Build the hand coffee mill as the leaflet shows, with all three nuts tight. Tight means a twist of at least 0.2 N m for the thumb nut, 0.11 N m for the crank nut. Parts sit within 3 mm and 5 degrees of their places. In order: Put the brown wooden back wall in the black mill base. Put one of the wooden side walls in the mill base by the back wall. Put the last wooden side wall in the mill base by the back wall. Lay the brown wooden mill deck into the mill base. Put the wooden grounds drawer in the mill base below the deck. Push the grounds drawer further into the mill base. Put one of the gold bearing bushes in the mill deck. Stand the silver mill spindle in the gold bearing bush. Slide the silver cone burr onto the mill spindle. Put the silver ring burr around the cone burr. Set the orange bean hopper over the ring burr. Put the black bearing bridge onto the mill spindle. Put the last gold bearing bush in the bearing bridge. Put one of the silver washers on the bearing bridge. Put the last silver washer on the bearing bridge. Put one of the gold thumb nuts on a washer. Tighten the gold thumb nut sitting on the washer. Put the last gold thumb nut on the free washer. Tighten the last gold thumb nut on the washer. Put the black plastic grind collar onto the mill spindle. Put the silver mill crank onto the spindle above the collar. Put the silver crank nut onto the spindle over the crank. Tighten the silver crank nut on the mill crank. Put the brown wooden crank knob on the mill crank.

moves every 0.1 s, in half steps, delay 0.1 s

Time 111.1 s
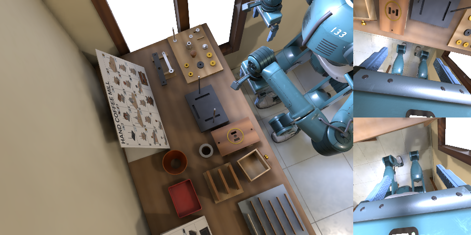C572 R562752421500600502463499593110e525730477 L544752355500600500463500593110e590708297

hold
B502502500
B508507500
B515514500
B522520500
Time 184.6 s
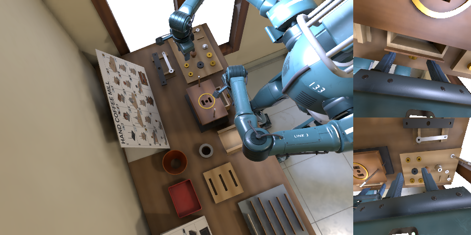C572 R483767404500600502451499587044e522726467 L532802369500600500462500592069e541724298

L512504505
L512504505500500500491
L508502502
L505502501
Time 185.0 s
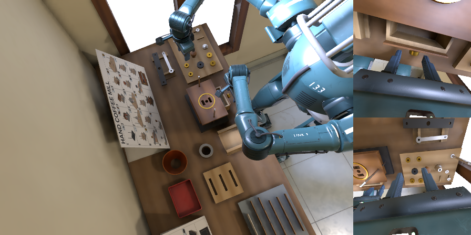C572 R483767404500600502451499587044e522726467 L534803370500600500462500592050e541725299

hold
L500500500
L499500498500500500460
L499500498500500500460
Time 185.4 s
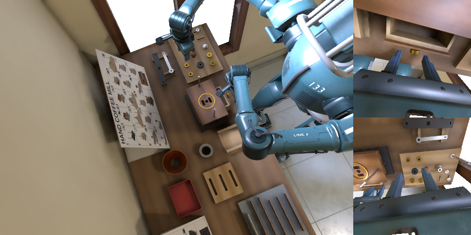C572 R483767404500600502451499587044e522726467 L534803370500600500462500592046e541725299

L500500500500500500460
hold
hold
hold
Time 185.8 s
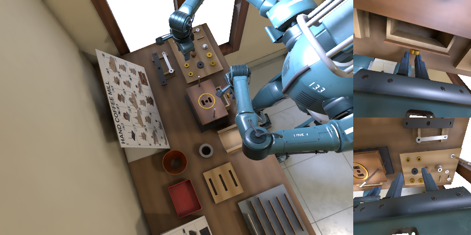C572 R483767404500600502451499587044e522726467 L534803370500600500462500592010e541725299

hold
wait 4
L497500499
L493500500
L491500496
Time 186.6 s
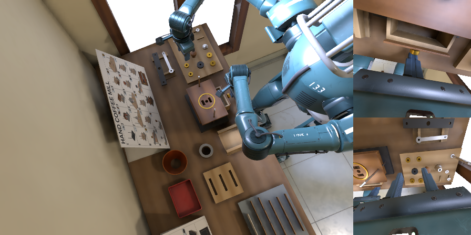C572 R483767404500600502451499587044e522726467 L534803370500600500462500592000e541725299

L491500496
L491500496
L491500496
L490500494
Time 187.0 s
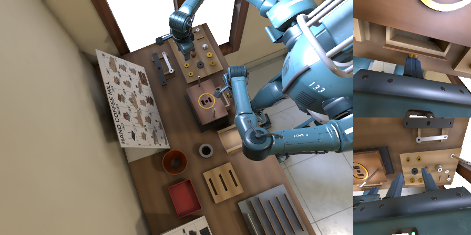C572 R483767404500600502451499587044e522726467 L532803370500600500462500592000e541725298

L488500495
L488500495
L491500496
L492498498
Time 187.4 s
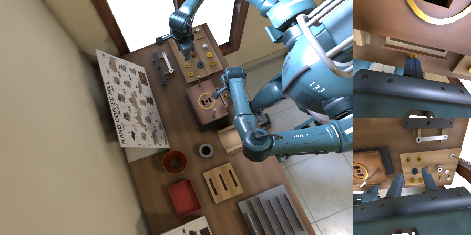C572 R483767404500600502451499587044e522726467 L530803369500600500462500592000e541725298

L492498498
L489498497
L488498495
L488498495
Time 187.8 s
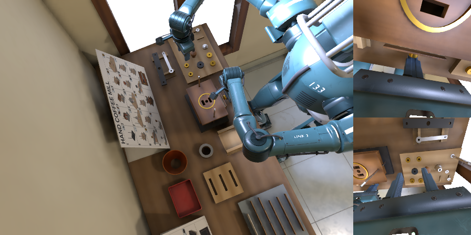C572 R483767404500600502451499587044e522726467 L528803368500600500462500592000e541725297

L491500496
L494502497
L494502497
L494502497
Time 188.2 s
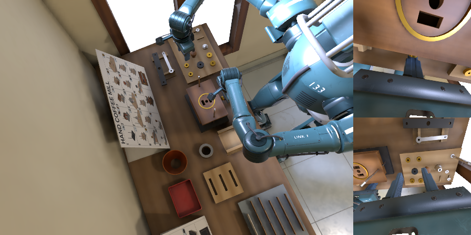C572 R483767404500600502451499587044e522726467 L526802367500600500462500592000e541725297

L494502497
L494502497
hold
L496502498
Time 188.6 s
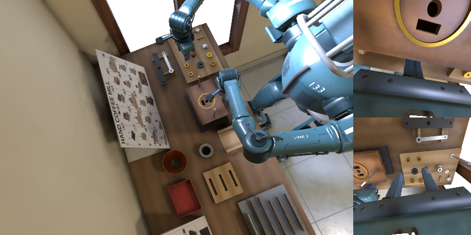C572 R483767404500600502451499587044e522726467 L524803366500600500462500592000e541725296

L496500498
L494500497
L492500498
L500500500
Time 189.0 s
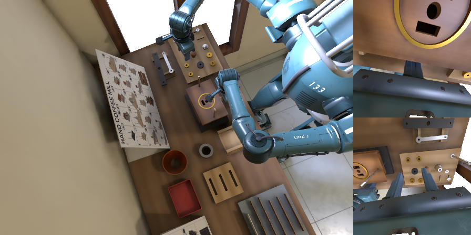C572 R483767404500600502451499587044e522726467 L524803366501600500462500592000e542725296

hold
hold
hold
hold
hold
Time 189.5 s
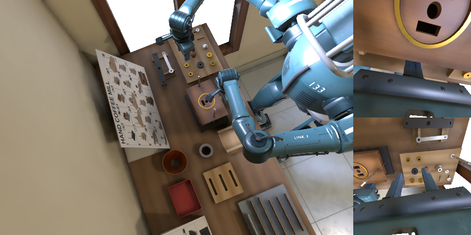C572 R483767404500600502451499587044e522726467 L524803366500600500462500592000e541725296

L501498502
L505496504
L510492506
L515488505
L513476499
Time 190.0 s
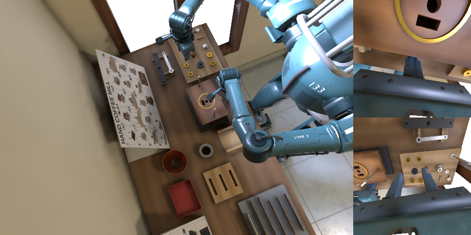C572 R483767404500600502451499587044e522726467 L526801367500600500462500592000e541725297

L511464491
L511456487
L513454486
L514454485
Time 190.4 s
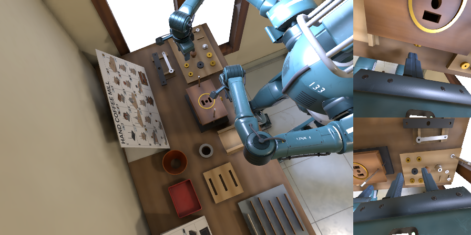C572 R483767404500600502451499587044e522726467 L528793365500600500462500592000e542720294

L513458486
L509470488
L505484493
L502492496
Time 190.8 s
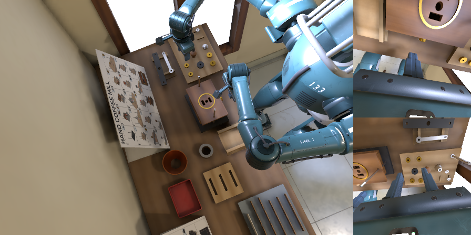C572 R483767404500600502451499587044e522726467 L531786362500600500462500592000e543715290

hold
hold
hold
B500502500
B500509500
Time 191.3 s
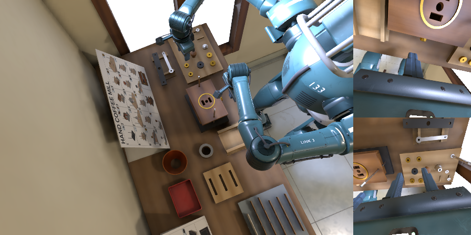C572 R483767404500600502451499587044e522726467 L531785362500600500462500592000e543715289

B500518500
B500523500
B500523500
B500519500
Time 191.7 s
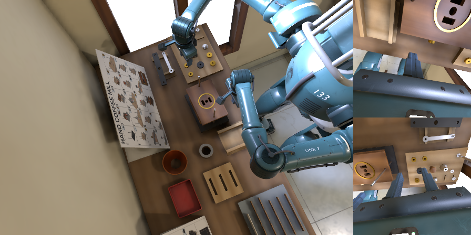C572 R486766397500600502451498587044e524726461 L534785355500600500462500592000e545715283

B500510500
hold
hold
hold
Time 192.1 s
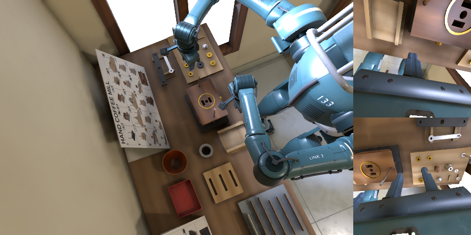C572 R488767393500600502451498587044e526726456 L535785351500600500462500592000e547715278

hold
hold
hold
R499504503500504500500 L500496493499504503500
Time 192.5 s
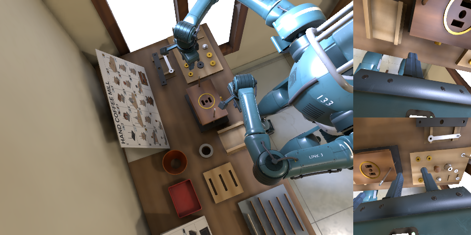C572 R487767393500600502451499587044e526726456 L535785352500600500462500592000e547715279

R499508505500508500503 L500492484499508505500
R498518508500516500500 L500484472499514510500
R499526510500524500495 L501478465497520515500
R498530513500528500500 L501476458496524516500
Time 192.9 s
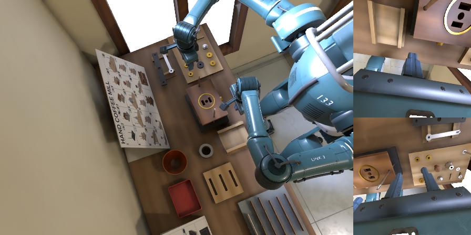C572 R487769395500600502459499591047e527726457 L535782347494600500469499595000e548712275

R498530513500528500497 L501476453496526516500
R498530513500528500500 L501476453497526518500
R500532512500528500500 L502474455497526518500
R501532511500528500500 L500478459497526518500
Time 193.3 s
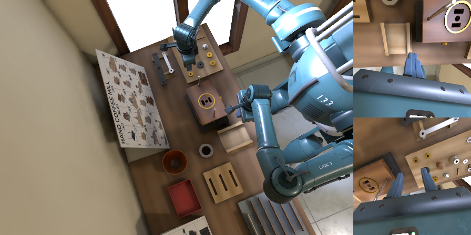C572 R487776397500600502479499598042e529727459 L535777337481598499489498599000e552707266

R502532512500528500500 L495482464499526519500
R501532513500530500503 L492486466501526518500
R500534512500528500497 L491488468503526517500
R502538508500526500500 L491490473503526517500
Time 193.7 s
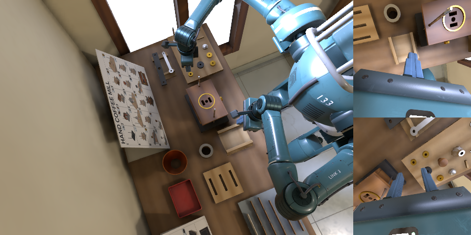C572 R487783400501600501501499600045e531729460 L534773330467594505509498600000e559703255

R504542502500524500493 L490490474503526517500
R505546501500522500500 L490490474503526517500
R504546500500520500500 L490490474504526516500
R503544501500520500500 L492490477504526516500
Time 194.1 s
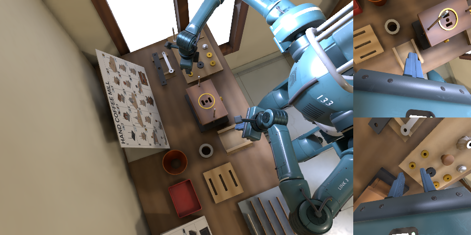C572 R488793401502600501519498598038e532730461 L532770324457589514529498596000e566704244

R502540499501518502500 L493490479503524514500
R502530499500514500503 L495494482501516511500
R502520499500508500500 L498496488501510506500
R502510499498504501496
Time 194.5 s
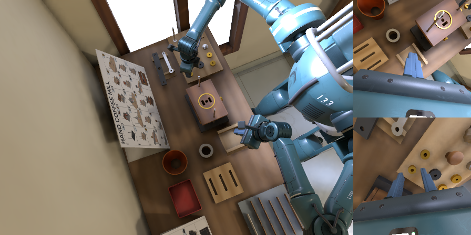C572 R488801401502600501531498595041e531733460 L531769320452585523543500590000e575706236

L499498498501500502500
R501500502500500500500
L500500500500500500500
hold
hold
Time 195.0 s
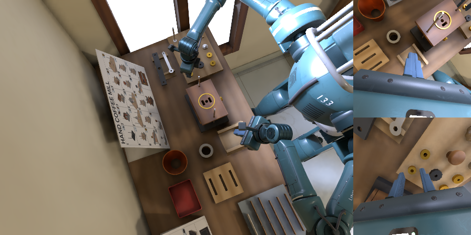C572 R489801401501600501532499595036e532733460 L531768319451584524544500590000e577706234

R500502500
R499504498500500500503
R499508498
R500514500500500500493
R501516502
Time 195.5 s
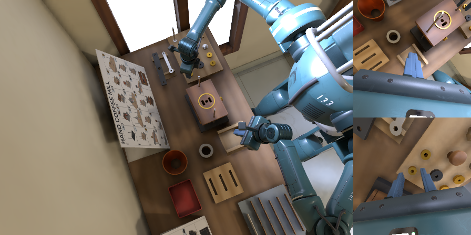C572 R489802400501600501532499595039e531733460 L531768319451584524544500590000e577706234

R500516500500500500494
R500514500
R500514500
R501510502
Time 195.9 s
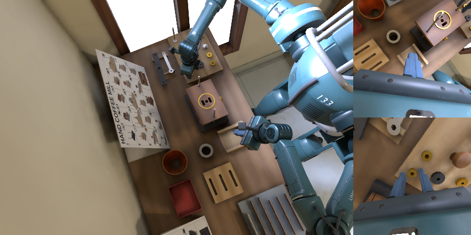C572 R489806401501600501532499595032e531734460 L531768319451584524544500590000e577706234

R501506502
hold
hold
R500500500500500500478
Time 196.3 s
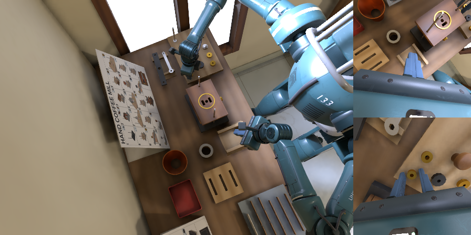C572 R489807401501600501532499595032e531735460 L531768319451584524544500590000e577706234

hold
hold
hold
hold
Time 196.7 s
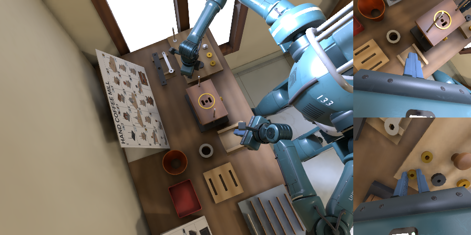C572 R489807401501600501532499595021e531735460 L531768319451584524544500590000e577706234

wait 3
R500496500
R499490498
R499478498
R500468500
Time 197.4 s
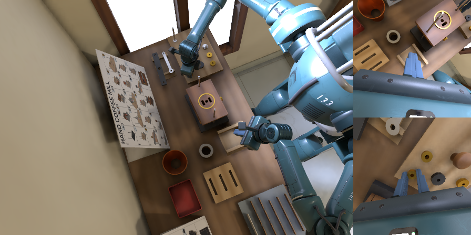C572 R489806401501600501532499595021e531734460 L531768319451584524544500590000e577706234

R503456501500504500500
R507448500500508500500
R513436506500512500500
R518428511502518499500
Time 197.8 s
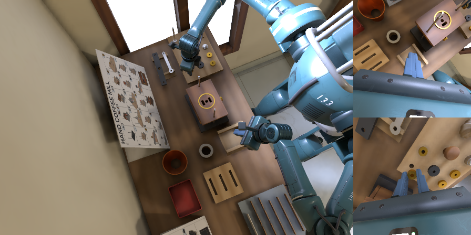C572 R490796401501600501536499593021e532732461 L530768319451584524544500590000e577706234

R523430503502522499500
R530440492500524500500
R538456474500528500500
R542470460500530500500e485494490
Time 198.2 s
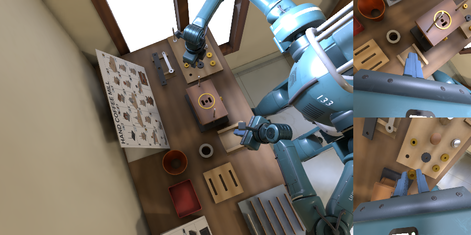C572 R496781400501600501551499586021e535728464 L531768319451584524544500590000e577706234

R541478451500530500500
R543480450499530498500
R544482452499530498500
R539482452500530500500
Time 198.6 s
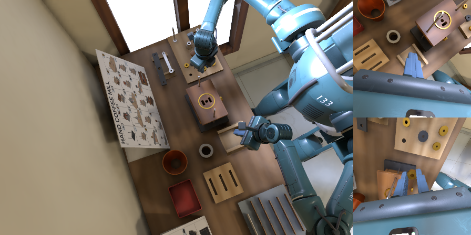C572 R505776390501600501569498572021e531728461 L531768319451584524544500590000e577707234

R529486446500530500500
R521492440499530498500
R511498434499530498500
R501502428500528500500
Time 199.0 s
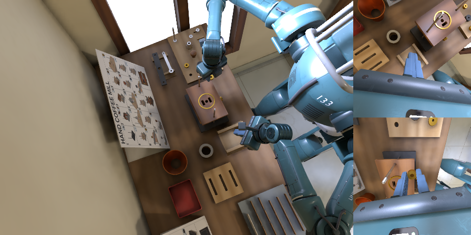C572 R511774378502600501584498555021e523729453 L531768319451584524544500590000e577707234

R496506429500526500500
R493512435498524501500
R488518454498514501500
R485524474
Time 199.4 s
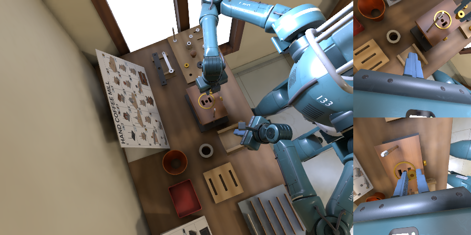C572 R510776363502600500592498538021e513732438 L531768319451584524544500590000e577707234

R484528484
R486526487
R491520489500500500500
R494512494
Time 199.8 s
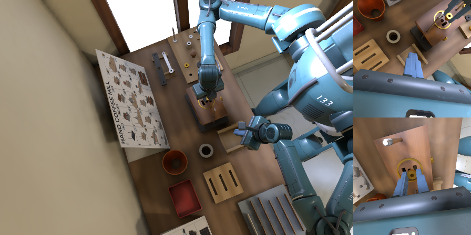C572 R507781359502600500593498538021e512735434 L531768319451584524544500590000e577707234

R496506498
hold
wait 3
R499500498
hold
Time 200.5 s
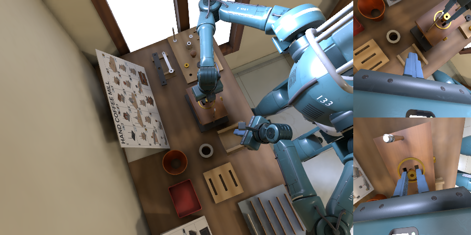C572 R506782359502600500593498538021e511736433 L531768319451584524544500590000e577707234

R497502499500502500500
R497504499
R497506499
R499506498
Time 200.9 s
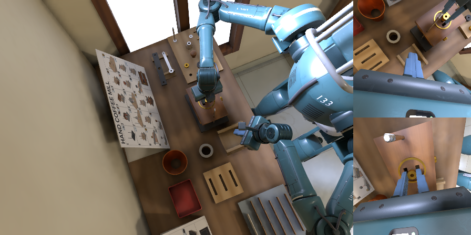C572 R506783359502600500593498537021e511736433 L531768319451584524544500590000e577707234

R500506500499500503500
R500508500
R500508500
R500508500
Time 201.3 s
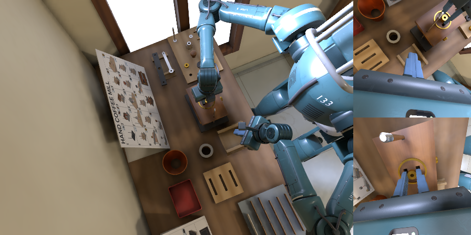C572 R506784359501600500593500537021e511736433 L531768319451584524544500590000e577707234

R500512500
R500500500
hold
hold
hold
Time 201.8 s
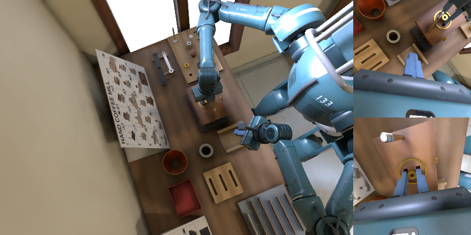C572 R506784359501600500593499537021e511737433 L531768319451584524544500590000e577707234

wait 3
R498504501
R498506501
R498508501
hold
hold
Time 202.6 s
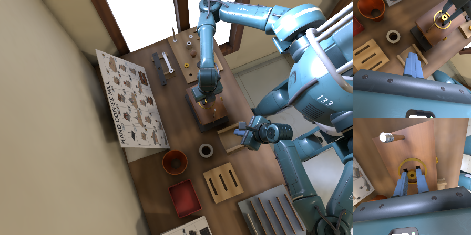C572 R506784359501600500593500537021e511737433 L531768319451584524544500590000e577707234

hold
R500506500
R498506501
R497506502
hold
R499508503
R502508503
hold
R504506502
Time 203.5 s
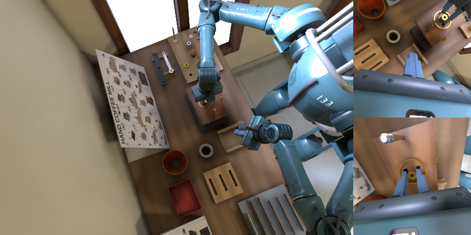C572 R505784359500600499593500537021e512737434 L531768319451584524544500590000e577707234

R504506500
R504508500
R502508499501500497500
R502508496
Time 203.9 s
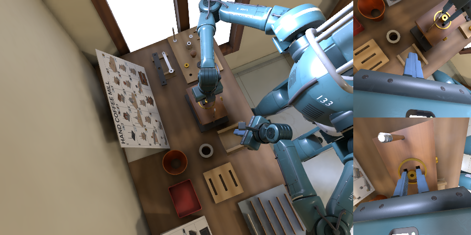C572 R506784359500600500593500537021e511737433 L531768319451584524544500590000e577707234

R501508497
R499506498
R496506498
hold
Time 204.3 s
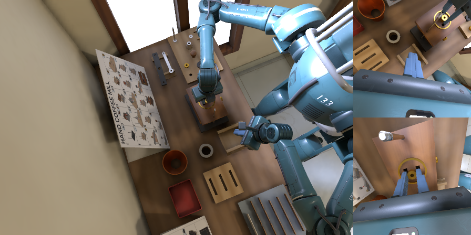C572 R506784358501600500593499537021e511737433 L531768320451584524544500590000e577707234

R496508500
R497506502
hold
R499506505
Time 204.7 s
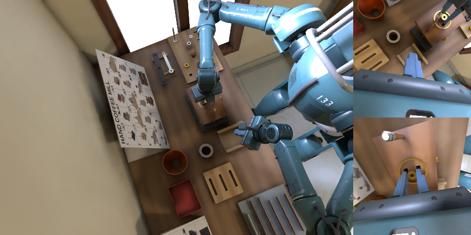C572 R505784358501600500593499537021e511737433 L531768319451584524544500590000e577707234

R500508507
R500508507
R504508507
R506508506
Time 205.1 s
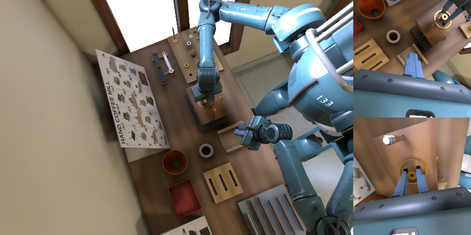C572 R505784359501600499593500537021e512737434 L531768319451584524544500590000e577707234

R506508503
R501502502
R499502503
R499504503
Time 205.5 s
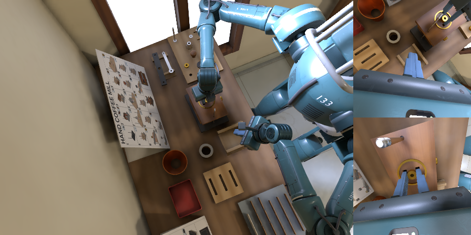C572 R506785359501600500593499537021e512737434 L530768319451584524544500590000e577707234

R498508501
R498510501500500500500
R500508500
R500510500
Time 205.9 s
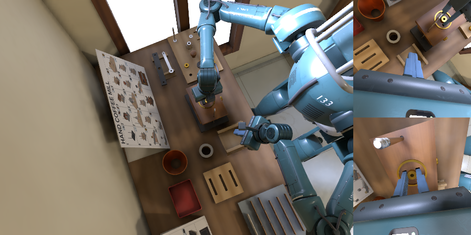C572 R506786359501600499593499537021e512737434 L531768319451584524544500590000e577707234

hold
R498512501
R498510501
hold
R500508500
hold
R498500501
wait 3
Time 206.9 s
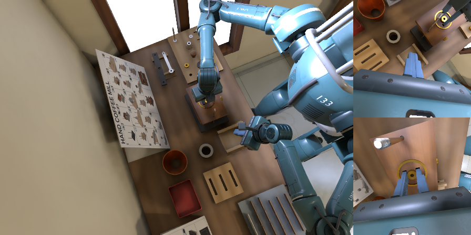C572 R506786359501600499593499537021e512737434 L531768319451584524544500590000e577707234

hold
R499500498
hold
R499500498
R499500498
hold
R499500498
